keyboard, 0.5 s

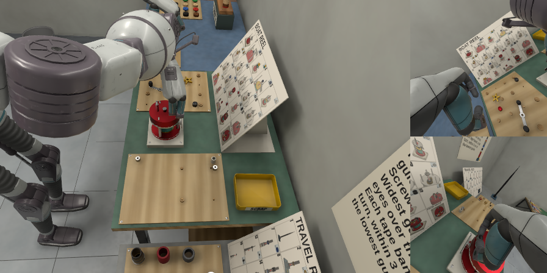R -44 621 594, 1 100 1, 19 1 -98, 1, tips 23 42 133, 27 72 134, 9 54 83. L -102 539 903, 0 100 0, -100 0 -7, 13, tips 24 -35 134, 26 -81 135, 9 -54 93. Base. Camera 728, 6 78 62, 100 -8 0

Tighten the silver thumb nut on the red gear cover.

R> a1 e2 z5 thumb -1 -14 5 index -1 12 4 middle 0 0 2
